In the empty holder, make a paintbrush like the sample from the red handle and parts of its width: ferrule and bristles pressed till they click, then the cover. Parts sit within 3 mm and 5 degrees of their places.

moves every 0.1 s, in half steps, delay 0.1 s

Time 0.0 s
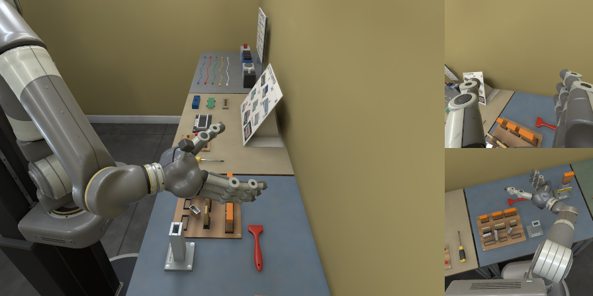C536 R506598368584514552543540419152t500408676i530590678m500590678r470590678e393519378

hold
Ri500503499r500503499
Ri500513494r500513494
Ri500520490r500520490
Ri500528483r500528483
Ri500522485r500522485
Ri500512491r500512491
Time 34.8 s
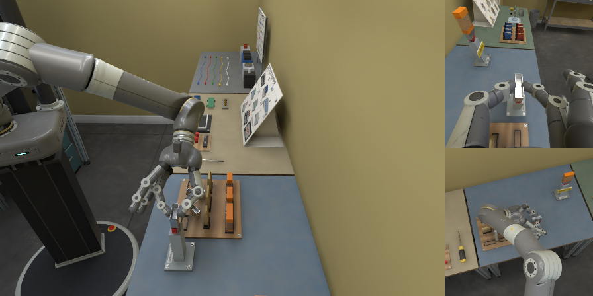C536 R469632360495558419400496504009t500483675i530595676m500515677r470596676e394543383

hold
hold
hold
R498502501501502502500
R498506501
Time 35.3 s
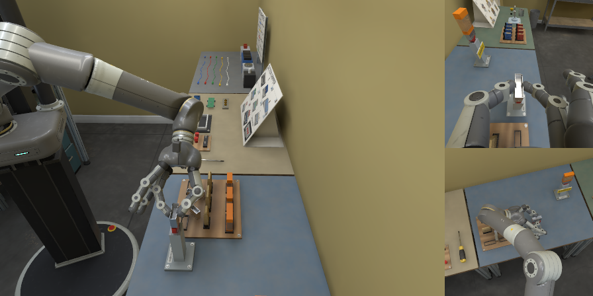C536 R469632360494558419400497505009t500483675i530595676m500515677r470596676e394543383

R498508501499502502500
R498506501499504502500
R498508501
R499510498
R499510498
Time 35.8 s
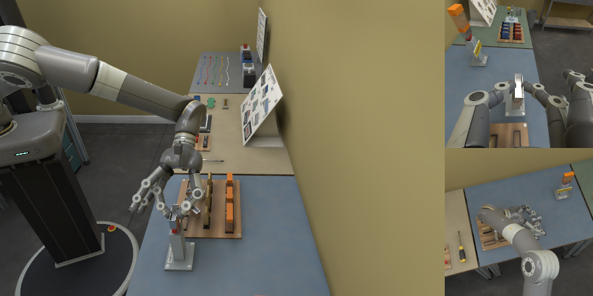C536 R469635360492557418400495507009t500483675i530595676m500515677r470596676e396545384

R500508500
R499508502
R498510501
R500510500
R500510500
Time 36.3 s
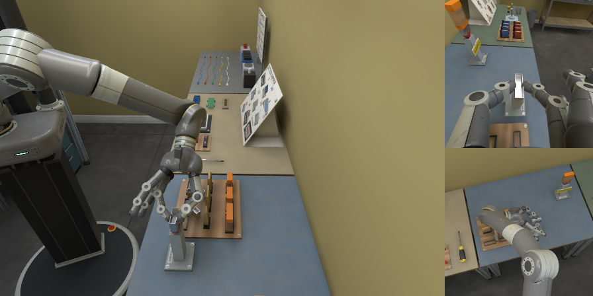C536 R469637360492557418400495507009t500483675i530595676m500515677r470596676e396547384

R500510500
R498512501
R498514501
R498518501
R498522501e502514491
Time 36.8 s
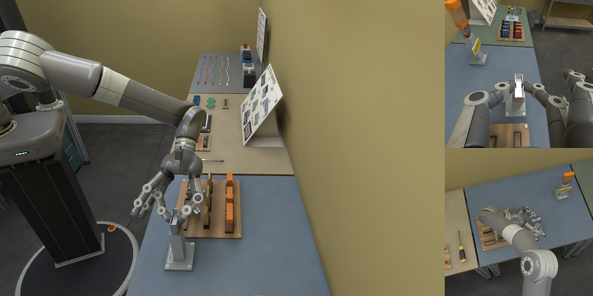C536 R469638361492557418400496507009t500483674i530595676m500515677r470596676e397548384

R498526499
R501502498500500500500
R500500500502500501500
hold
hold
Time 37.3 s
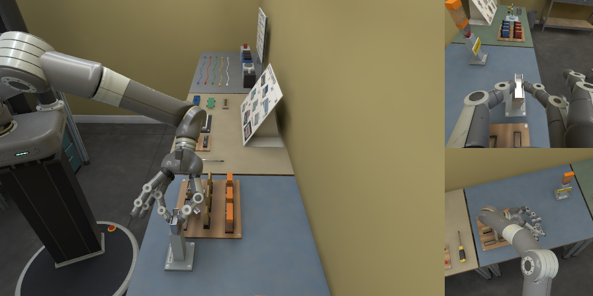C536 R469638361492557418400495507009t500483674i530595676m500515677r470596676e397548384

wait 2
R498504501502500499500t500519491m500469484r500499500
Rt500507498m500489496
Rt500499500m500501500r500501500
Rt500498500m500502500r500501500
Rt500497500m500502500
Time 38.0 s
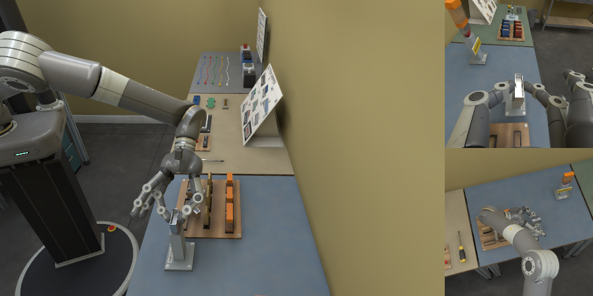C536 R469638361492557418400496506013t500481675i530595676m500517678r470596676e396547383

Rt500496500m500503500
Rt500491500i500514493m500508500r500514492
R499496502t500493500i500517491r500521487
R501476520i500521488r500520487
R506456544t500498501i500517488r500514490
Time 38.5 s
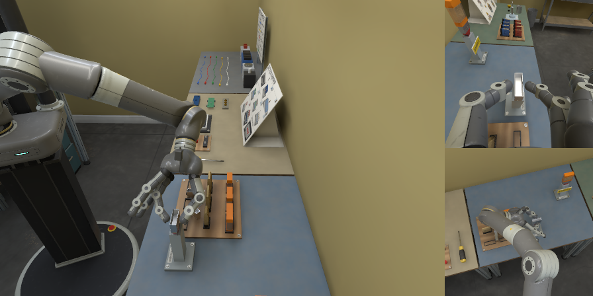C536 R469638361492558419400495507028t500473675i530608669m500525678r470611668e396546384

R513466577i500512490r500509492
R518488595i500505495r500506495
R514500567i500503497r500503497
Ri500506495r500505496
Ri500507494
